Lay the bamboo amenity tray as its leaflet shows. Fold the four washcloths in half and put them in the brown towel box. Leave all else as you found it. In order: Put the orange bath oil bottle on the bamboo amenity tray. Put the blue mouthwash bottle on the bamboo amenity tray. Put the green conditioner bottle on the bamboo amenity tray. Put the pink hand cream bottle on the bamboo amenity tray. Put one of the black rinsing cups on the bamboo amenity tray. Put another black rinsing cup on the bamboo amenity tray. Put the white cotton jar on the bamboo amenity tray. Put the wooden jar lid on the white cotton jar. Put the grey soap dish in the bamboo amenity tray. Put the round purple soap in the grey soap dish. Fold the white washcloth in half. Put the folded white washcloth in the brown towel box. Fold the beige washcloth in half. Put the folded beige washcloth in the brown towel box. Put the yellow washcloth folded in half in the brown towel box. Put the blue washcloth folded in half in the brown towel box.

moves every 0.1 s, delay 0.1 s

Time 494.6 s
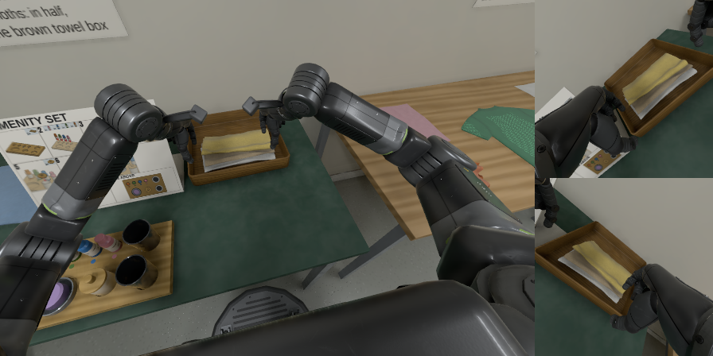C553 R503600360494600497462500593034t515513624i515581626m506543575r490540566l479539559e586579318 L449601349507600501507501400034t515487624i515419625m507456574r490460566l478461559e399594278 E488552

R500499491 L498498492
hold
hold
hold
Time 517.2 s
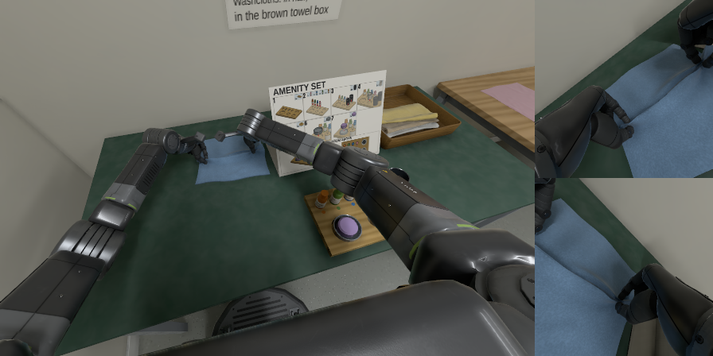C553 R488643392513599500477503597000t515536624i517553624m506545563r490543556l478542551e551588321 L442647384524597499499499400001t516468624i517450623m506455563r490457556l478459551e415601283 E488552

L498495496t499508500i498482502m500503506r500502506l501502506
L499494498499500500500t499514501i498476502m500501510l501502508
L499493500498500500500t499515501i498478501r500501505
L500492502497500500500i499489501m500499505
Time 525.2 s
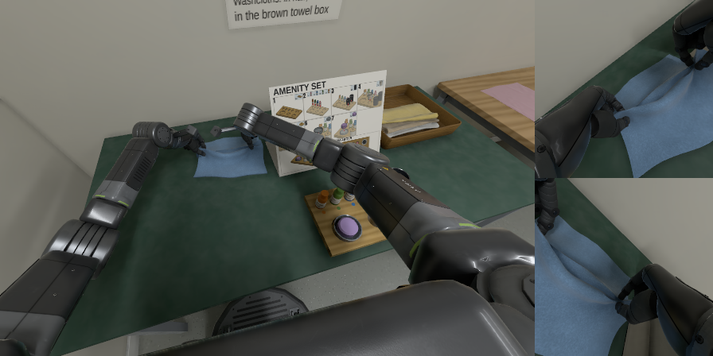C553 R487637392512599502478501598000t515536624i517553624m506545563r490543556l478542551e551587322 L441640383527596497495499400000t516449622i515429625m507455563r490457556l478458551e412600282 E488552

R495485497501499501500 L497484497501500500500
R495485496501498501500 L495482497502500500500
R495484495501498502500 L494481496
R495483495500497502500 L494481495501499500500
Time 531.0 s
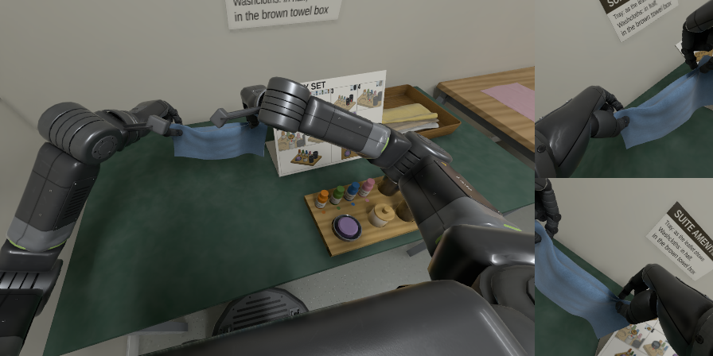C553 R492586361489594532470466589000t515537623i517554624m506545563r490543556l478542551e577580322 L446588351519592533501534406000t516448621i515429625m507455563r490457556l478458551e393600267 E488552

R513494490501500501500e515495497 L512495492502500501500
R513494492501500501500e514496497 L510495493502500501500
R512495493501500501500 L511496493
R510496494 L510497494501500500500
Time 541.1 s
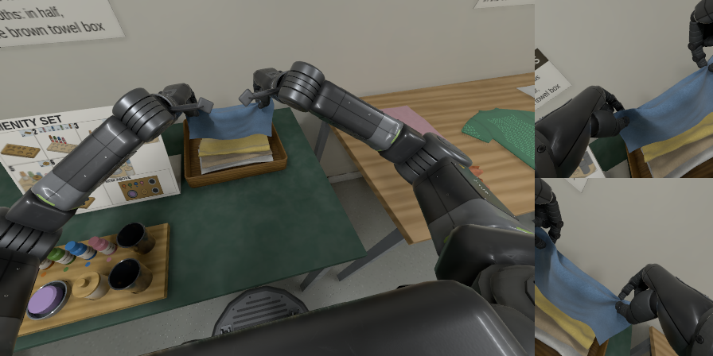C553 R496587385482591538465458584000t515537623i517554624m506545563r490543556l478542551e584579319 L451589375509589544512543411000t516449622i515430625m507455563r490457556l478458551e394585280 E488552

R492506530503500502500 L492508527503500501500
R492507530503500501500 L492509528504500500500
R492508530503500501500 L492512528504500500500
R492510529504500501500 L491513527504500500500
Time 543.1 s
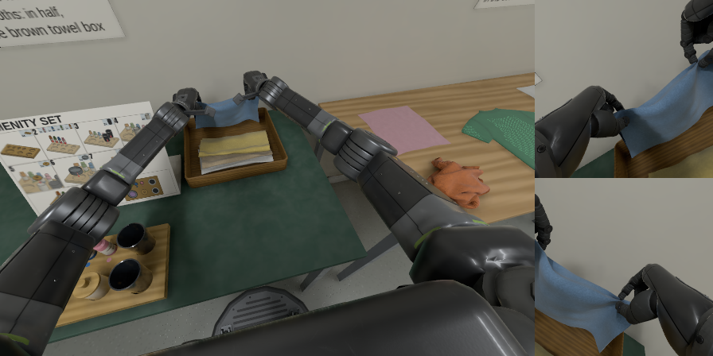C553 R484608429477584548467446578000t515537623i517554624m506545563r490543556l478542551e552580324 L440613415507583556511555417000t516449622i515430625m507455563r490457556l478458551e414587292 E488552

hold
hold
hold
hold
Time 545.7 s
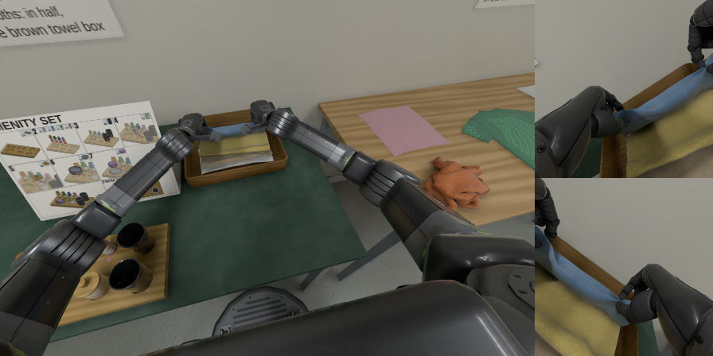C553 R491623406480589541467454582000t515537623i517554624m506545563r490543556l478542551e569594316 L446625395509587548512547412000t516449622i515430625m507455563r490457556l478458551e406598280 E488552

R503510485498500499500 L504506487498500500500
R504510486498500499500 L503507487498500500500
R504509487498500499500 L503508488497500499500
R504510487498499499500 L503508488
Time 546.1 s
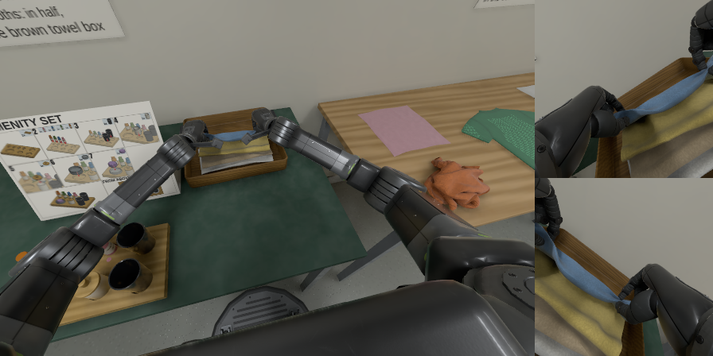C553 R492628400481590539466457584000t515537623i517554624m506545563r490543556l478542551e572597313 L447629390509589545512544411000t516449622i515430625m507455563r490457556l478458551e405600277 E488552

R503510488497499499500e507501497 L504508488498500500500
R503510488497500499500e506501497 L503508488497500500500
R503509489497500499500e504502497 L503507489497501500500
R503509490e503503497 L502506491497500499500
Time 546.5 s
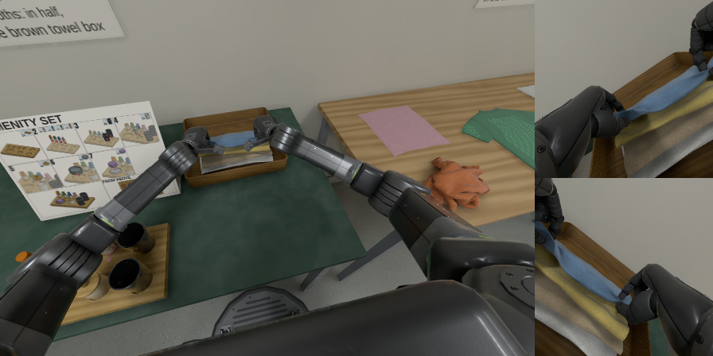C553 R493632396482592536465460585000t515537623i517554624m506545563r490543556l478542551e575599312 L448632385510590542512540409000t516449622i515430625m507455563r490457556l478458551e404602275 E488552

R502507492498500499500 L502506492497500499500
R502506493498500499500 L503505493
R502505494498500499500 L503504494498500500500
R501504495 L502502496
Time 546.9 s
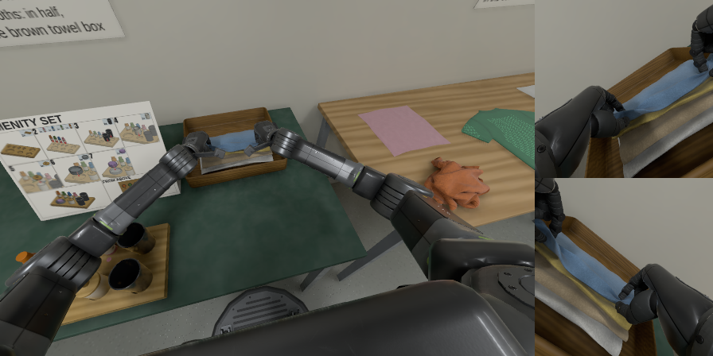C553 R494636393483593533465463586000t515537623i517554624m506545563r490543556l478542551e576600311 L449635382510592539513537408000t516449622i515430625m507455563r490457556l478458551e404603274 E488552

R500501497499500500500
hold
hold
hold
R501498498499500499500t501509497i501492497m500500501r500500501 L499499498499500500500t501495498i502510498m500500501r500500501
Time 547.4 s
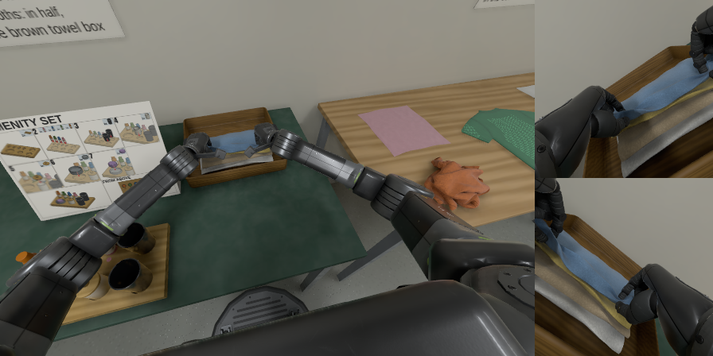C553 R495636392483593532465464586000t515537623i517554624m506545563r490543556l478542551e576600310 L449636382510592538513536408000t516449622i515430625m507455563r490457556l478458551e404603274 E488552

R501497497498500499500t500494501i499508501m500498503r500499502l500500502 L498500498498501500500t500514503i501500500m500502503r500502503l500500502
R501495497497500498500t500477502i498525502m500500506r500499505l501497505 L498498498496501500500t500532503i500489501m500502509r500501505l501503505
R500495497496500498500t500472501i498530501m500499507r500498505l501498504 L499496498495500500500t500536502i499484501m500500508r500502506l501503507
R500494497495500498500t500476500i499524500r500499504l500499503 L500494498494500499500t499532499i499485500m500499507
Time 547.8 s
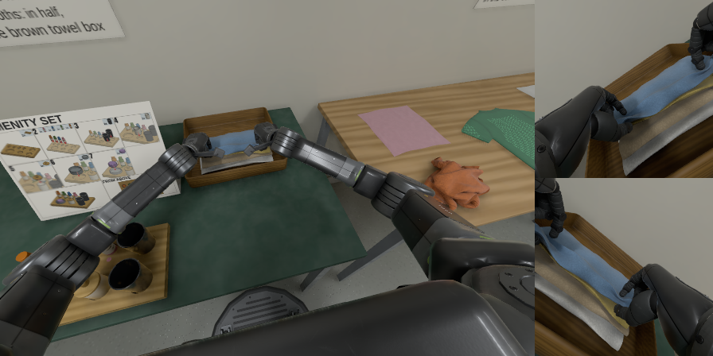C553 R495636391485595529464468587016t515525625i516569626m506544567r490542559l479540554e576599311 L449636381511593534512533406012t516468625i516425625m507457568r490459560l478460554e403602274 E488552

R500494497494500498500t500488499m500500506l500500502 L501494498494500499500t499518499m500500504r500500502l500500504e498489508
R500494497494500498500t500496500i500503500r500500502 L500495498494500499500t499508499i500498500r500500502
R500494498495500498500r500500502l500500502 L500495498495500499500r500500502
R500494497495500498500m500500501r500500502 L501495498495500499500r500500502
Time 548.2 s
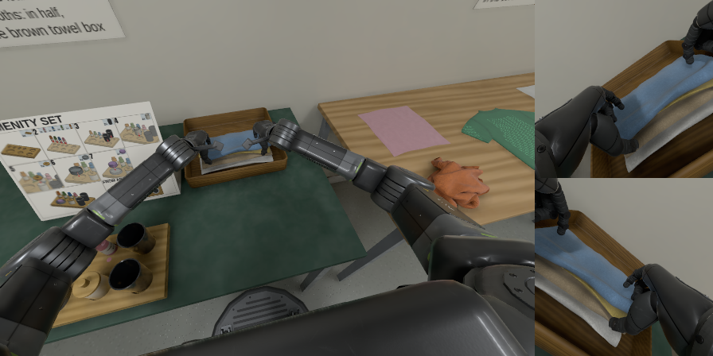C553 R495634390488597521463476590042t515508624i515586625m506544574r490541563l478540557e576596313 L449634380512596526513525404041t515492624i515414625m507457574r490459564l478461559e402598277 E488552

R500493498495500498500r500500502l500500502 L501493498495500499500r500500502
R500491498495500498500 L501490497495500500500
R500489497496500498500 L501488495495500500500
R500484496497500498500r500499501 L501484495496500500500
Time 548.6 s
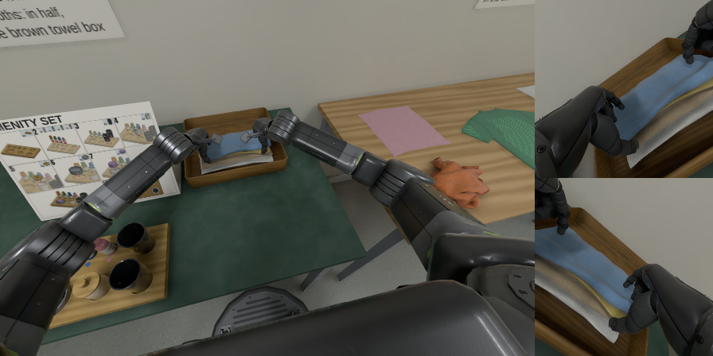C553 R495632389491599514463483591042t515508625i515585625m506544574r490541565l478540559e575593315 L449632379513597519513518402042t515492624i515415626m507457574r490459566l478461560e402596279 E488552

R500482495497500499500l501499501 L501481495497500499500
R501481495497500499500 L501481496498500499500
R502481495498500499500 L501481496498500500500
R502484496 L501484497498500500500
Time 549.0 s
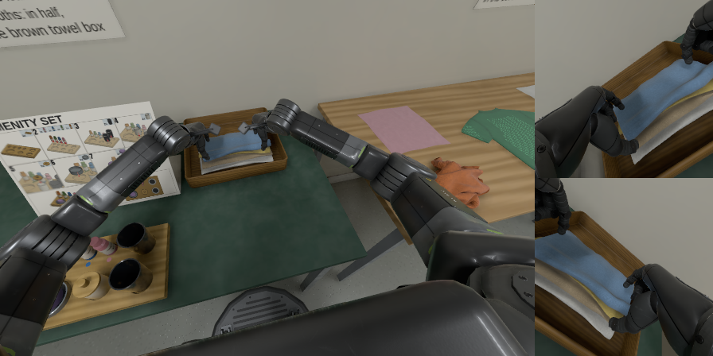C553 R495625387492599510462487592042t515508625i515585625m506544574r490540566l479539560e574590317 L450625377513598516513514402042t515492624i515415626m507457574r490459566l478461560e401593281 E488552

R502487496 L501488497
hold
hold
R500499499 L500499499
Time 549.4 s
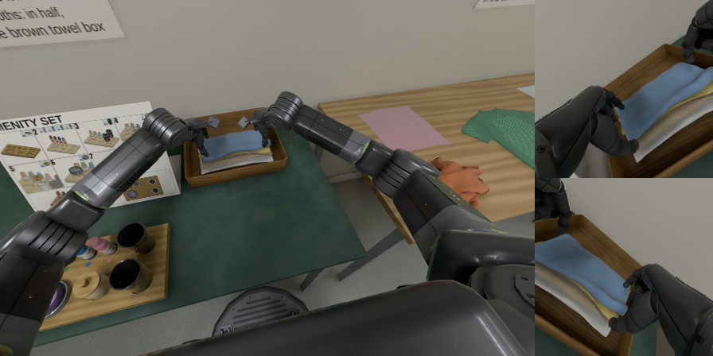C553 R496621386493599510462488592042t515508625i515585625m506544574r490540566l479539560e575588318 L450621377513598514513512402042t515492624i515415626m507457574r490459566l478461560e401591282 E488552

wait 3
R502499504499501500500t500501500i500498500
R503499508t500506500i500492500
R504499512498502499500t500510500i500488500
R503499512t500510500i500488500
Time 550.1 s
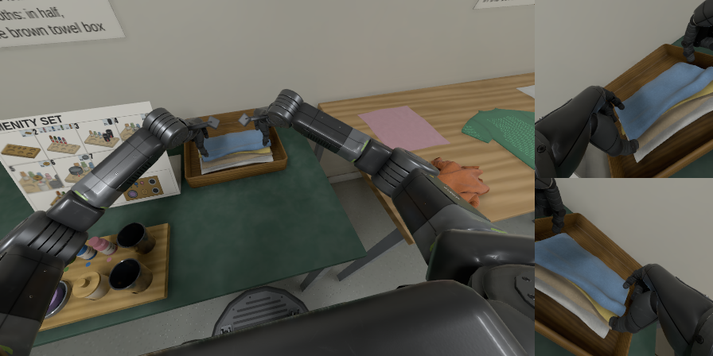C553 R497621389493599508464490593034t515512625i515578626m506544574r490540566l479539560e574587319 L450621377513598514513512402042t515492624i515415626m507457574r490459566l478461560e401591282 E488552

R502499513498501500500t500509500i500488500
R501499513499501500500t500509500i500487500
R499500512t500510500i501487500e491493506
R498501511t500511500
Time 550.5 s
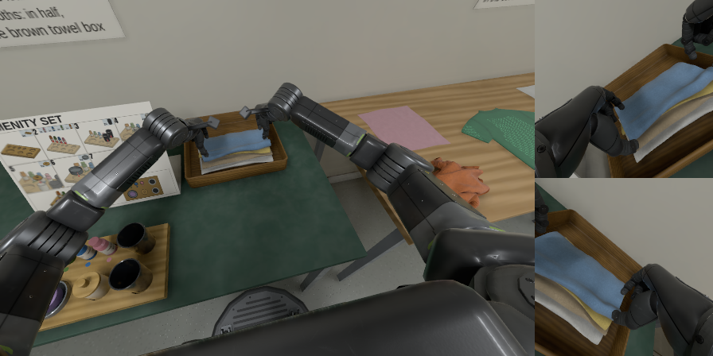C553 R498621394494600506465492593017t515522625i515565626m506544574r490540566l479539560e572586320 L450621377513598514513512402042t515492624i515415626m507457574r490459566l478461560e401591282 E488552

R498502512t500512500i501493500
R498503511t500505499i500494499
R498504511t502516494i503482493m500500498r500500498l500501498
R497505509t500504500i500499500m500500501r500500501l500501500
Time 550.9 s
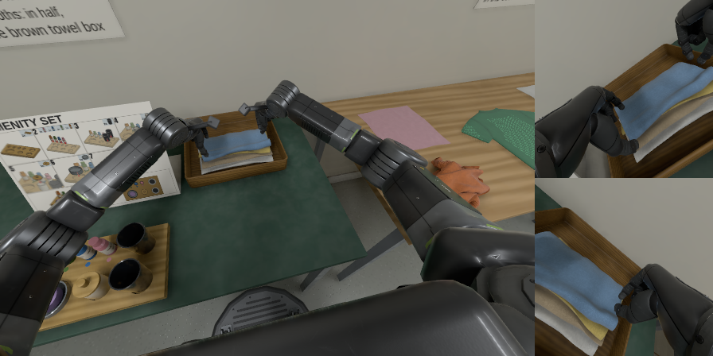C553 R496623399494600506465492593000t515535624i517552624m506544574r490540566l479539560e567584322 L450621377513598514513512402042t515492624i515415626m507457574r490459566l478461560e401591282 E488552

R497507508t500510497i501493497m500500499r500500499l500500499
R497508508t502519492i503484492m500500497r500501498l500500498
R498509506t500498501i500503501m500500501r500500501l500499500
R500510503t500497502i499506502m500500501r500500501l500500501
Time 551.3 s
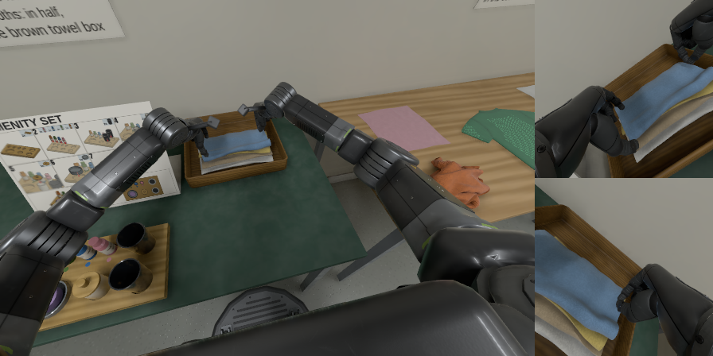C553 R495626403494600506465492593000t515541622i517550623m506544572r490541564l479539558e564584322 L450621377513598514513512402042t515492624i515415626m507457574r490459566l478461560e401591282 E488552

R501512500
R501512499
R501510495
R502507490
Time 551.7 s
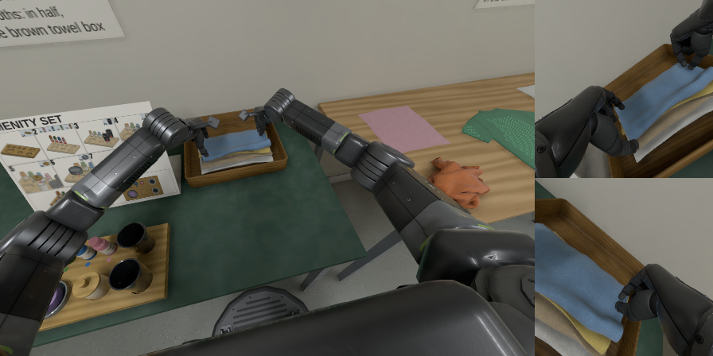C553 R496631403494600507465492593000t515537625i516556625m506544574r490540566l478539559e563586322 L450621376513598514513512402042t515492624i515415626m507457574r490459566l478461560e401591282 E488552

R504505487
R505503487
R505502487
R504499487
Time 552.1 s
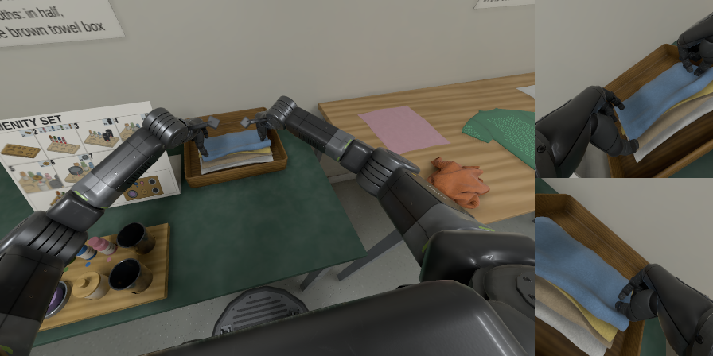C553 R497634399494600507465491593000t515537625i516556625m506544574r490540566l478539560e566589320 L450621376513598514513512402042t515492624i515415626m507457574r490459566l478461560e401591282 E488552

R504498486
R503499485
R503500486
R504500487
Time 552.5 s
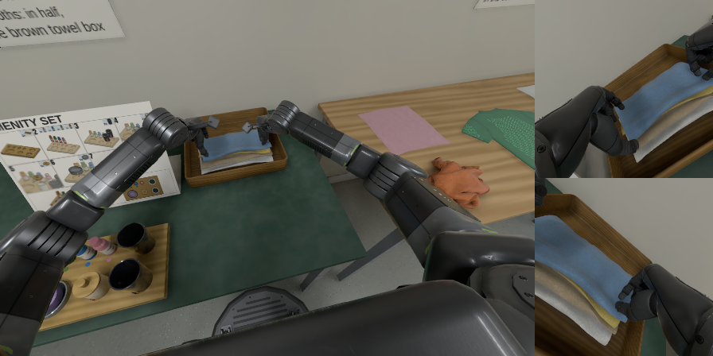C553 R498634393494600507465491593000t515538625i516556625m506544574r490540566l478539560e571591318 L450621377513598514513512402042t515492624i515415626m507457574r490459566l478461560e401591282 E488552

R504498487
R504495486
R502491488e508496500
R502489491
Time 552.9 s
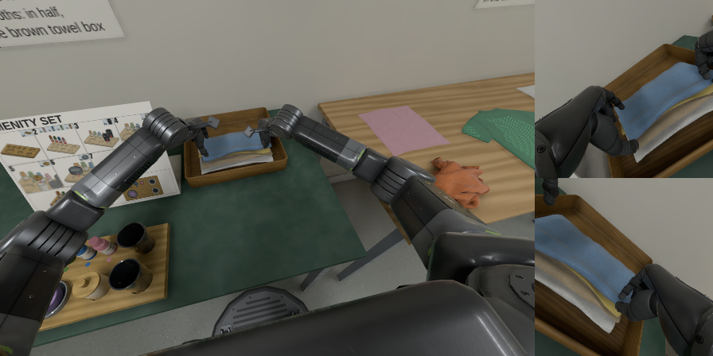C553 R500633388494600507465491593000t515538625i516556625m506544574r490540566l478539560e575592316 L450621377513598514513512402042t515492624i515415626m507457574r490459566l478461560e401591282 E488552

R501487494
R501487494
R501486495
R501486496
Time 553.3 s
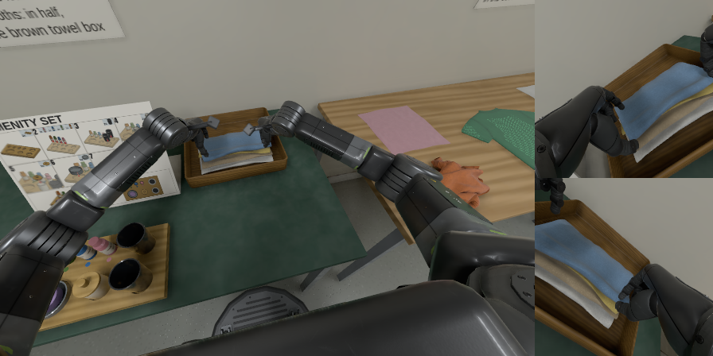C553 R500628386494600507465491593000t515538625i516556625m506544574r490540566l478539560e577590316 L450621377513598514513512402042t515492624i515415626m507457574r490459566l478461560e401591282 E488552

R501487497
R501489498
R500493499
hold
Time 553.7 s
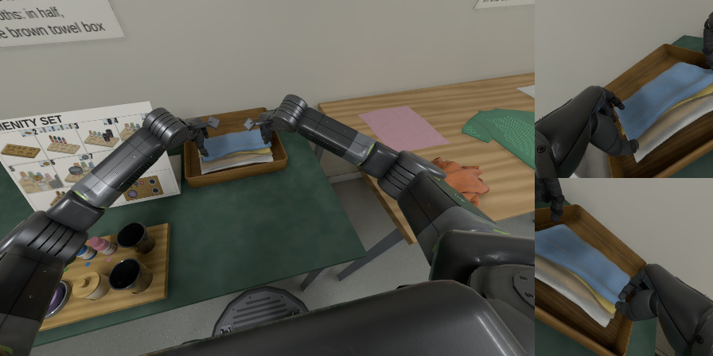C553 R500624385494600507465491593000t515538625i516556625m506544574r490540566l478539560e578589317 L450621377513598514513512402042t515492624i515415626m507457574r490459566l478461560e401591282 E488552

hold
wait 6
R503495498500499500500t500495500i499505500 L500495497t500506500i500494500
R508491498500498500500t500489500i499511500 L501491494500501500500t500512500i500488500
R512486498501497500500t500484500i499516500 L502487491t500516500i500484499
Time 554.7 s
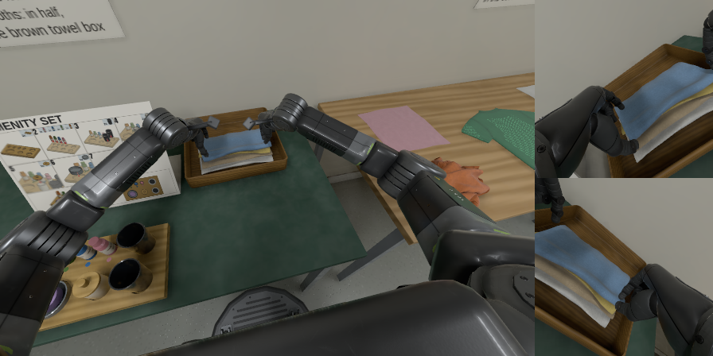C553 R501623385494600507465492593000t515537625i516557625m506544574r490540566l478539560e578588317 L450621376513598514513512402043t515493624i515413626m507457574r490459566l478461560e401591282 E488552

R515484496501495501500t500482500i500518500 L502485489500501501500t500515499i500486498
R520481496501494501500t500481500i500518500 L502482488501501501500
R526480496500493502500t500481500i500518500 L502481486500502501500
R530481495501492502500t500481500i500518500 L503480483500501501500e491491499
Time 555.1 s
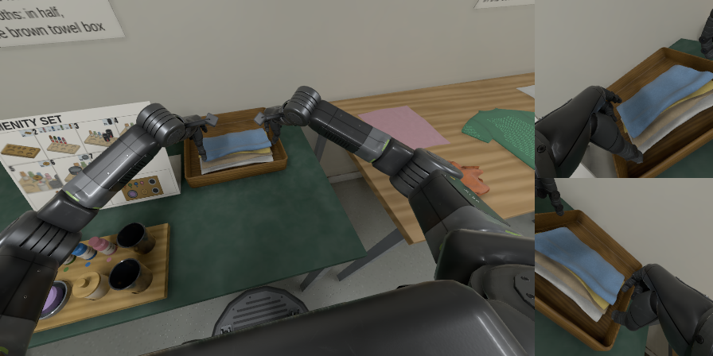C553 R507617384493599507459490591028t515517625i515577625m506544574r490540566l478539560e585586316 L451615373513598514511513401070t515511623i515395624m507457574r490459566l478461560e399590281 E488552

R534483494501491502500t500482500i500517500 L503479480500501501500
R535486493501491502500t500482498i500516498 L502480477500501501500
R536486492501491503500i500511498 L501481474500501501500
R536489490501491503500e533487480 L501483474500500502500
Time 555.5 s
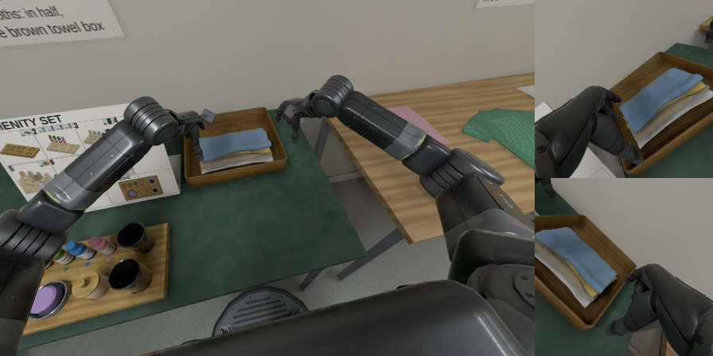C553 R520611383489599508449488585063t515494625i515600625m506544574r490540566l478539560e598581310 L452607365512598514510513401071t515512623i515395624m507457574r490459566l478461560e395586280 E488552

R538490490501491503500e533485478 L501484473
R536492490501491502500 L501486475501500501500
R534492490501492502500 L500487476501501501500
R530494490501493503500 L500490477
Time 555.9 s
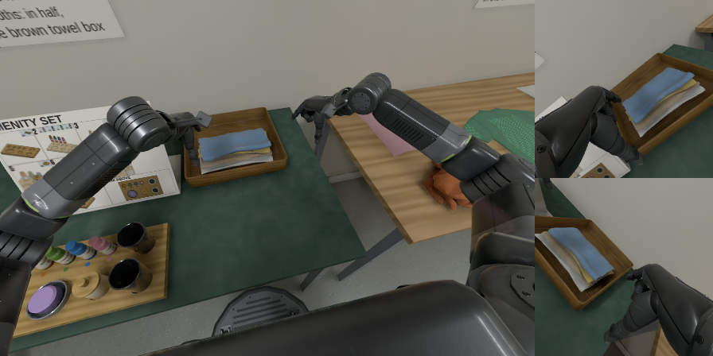C553 R534607379485598508439484578072t515488623i515606624m506544574r490540566l478539560e610576302 L452601355510598515509515402071t515512623i515395624m507457574r490459566l478461560e391585277 E488552

R527497491501493503500 L499492479500500501500
R525497492501494502500 L499493481500500501500
R521497493501495502500 L498494483500500501500
R519498494500496502500 L498495484500500501500
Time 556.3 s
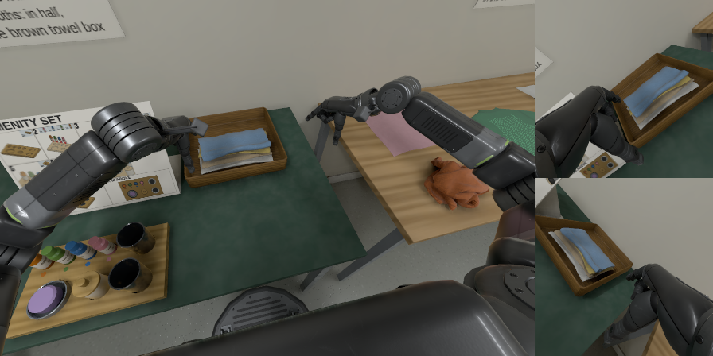C553 R546606376480598508432480571072t515488623i515606624m506544574r490540566l478539560e618573294 L452598347508598516509516402071t515512623i515395624m507457574r490459566l478461560e388585275 E488552

R517499495500496501500 L498497486
R513499495500497501500 L499497489501500501500
R510499495501497501500 L499497491
L499498494
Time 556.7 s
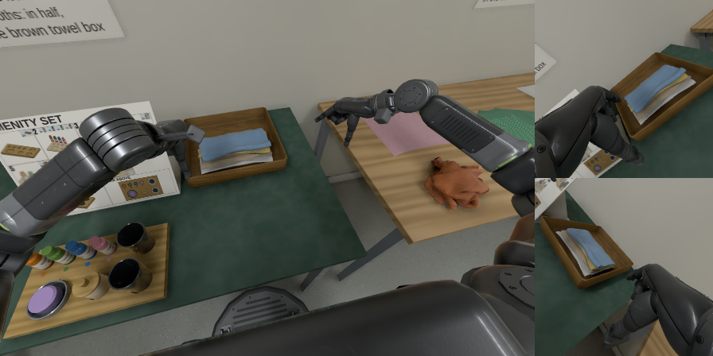C553 R553605374478597507429479567072t515488623i515606624m506544574r490540566l478539560e622571290 L451597342507598517508516402071t515512623i515395624m507457574r490459566l478461560e387584273 E488552

hold
L499499499
hold
hold
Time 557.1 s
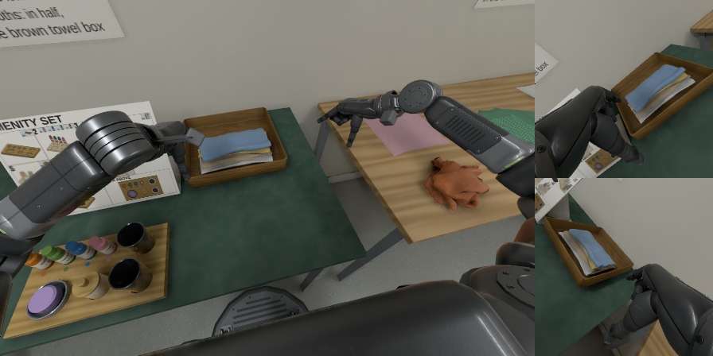C553 R554605374477597508428478566072t515488623i515606624m506544574r490540566l478539560e622571289 L451596341507598517508517402071t515512623i515395624m507457574r490459566l478461560e386584273 E488552

hold
hold
hold
hold
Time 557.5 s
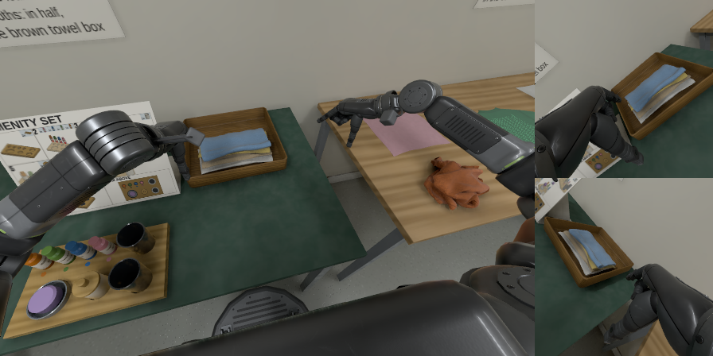C553 R554605374477597508428478566072t515488623i515606624m506544574r490540566l478539560e622571289 L451596341507598517508517402071t515512623i515395624m507457574r490459566l478461560e386584273 E488552

hold
hold
hold
hold
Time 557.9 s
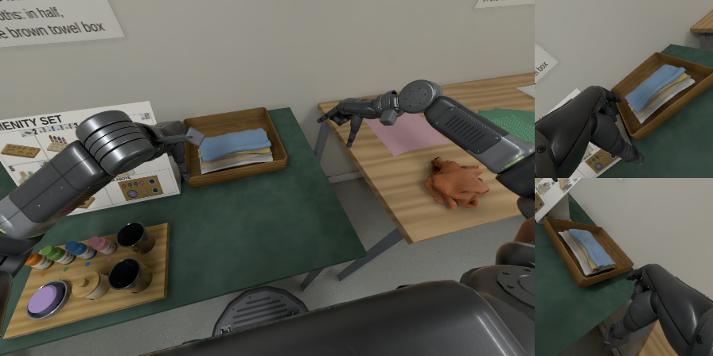C553 R554605374477597508428478566072t515488623i515606624m506544574r490540566l478539560e622571289 L451596341507598517508517402071t515512623i515395624m507457574r490459566l478461560e386584273 E488552

done
